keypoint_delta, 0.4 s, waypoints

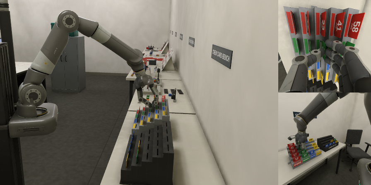R 82 430 1378, 37 93 -3, 93 -37 -8, 0, tips 0 -11 175, 30 10 177, 0 10 177, -30 10 178. Base. Camera 567, 1 26 97, 100 -2 0

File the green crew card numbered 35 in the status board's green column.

R489514501517494499523487499t500510496i500496498m500495498r500496499 B500500500
